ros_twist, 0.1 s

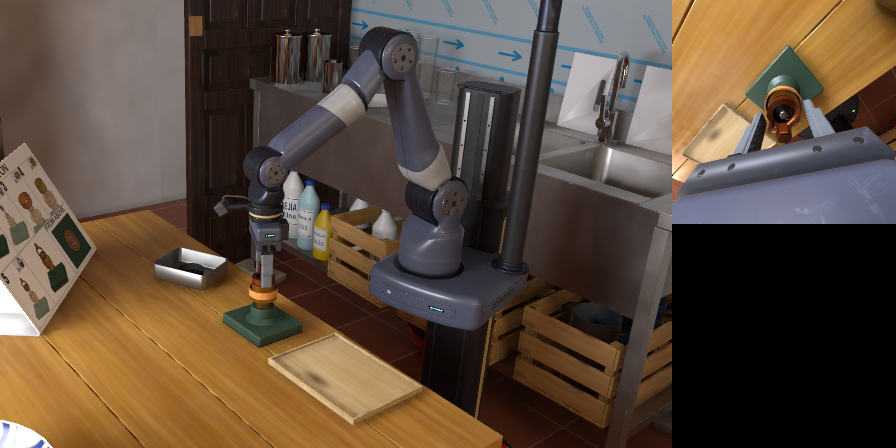R 469 -159 120, 0 0 -100, -66 -75 0, 56. Camera 1556 733 786, -77 -52 -36, -57 82 6

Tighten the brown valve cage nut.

twist: {linear: {x: 0.003, y: -0.005, z: -0.002}, angular: {x: -0.07, y: -0.05, z: 0.02}}
gripper: {position: 0.056}
